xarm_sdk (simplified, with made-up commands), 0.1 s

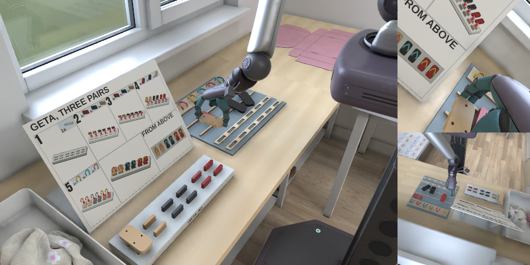R 470 87 93, 3 0 -100, 100 4 3, 75, tips 15 2 124, 23 92 125, 7 92 125, -10 43 56, -22 42 51. Base. Camera 58 839 703, 41 -67 -61, -85 -52 0
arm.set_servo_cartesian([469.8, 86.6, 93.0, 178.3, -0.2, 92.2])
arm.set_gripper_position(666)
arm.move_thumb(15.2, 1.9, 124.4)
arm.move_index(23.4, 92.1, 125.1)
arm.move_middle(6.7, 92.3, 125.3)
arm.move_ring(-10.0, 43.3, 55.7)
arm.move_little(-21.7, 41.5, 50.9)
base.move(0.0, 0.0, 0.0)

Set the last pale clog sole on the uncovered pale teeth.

arm.set_servo_cartesian([450.1, 151.0, 93.0, 178.3, -0.2, 91.2])
arm.set_gripper_position(536)
arm.move_thumb(15.4, 15.9, 125.0)
arm.move_index(22.9, 84.5, 125.5)
arm.move_middle(6.2, 85.7, 124.8)
arm.move_ring(-10.1, 43.6, 55.5)
arm.move_little(-21.3, 41.5, 50.9)
base.move(0.0, 0.1, 0.0)
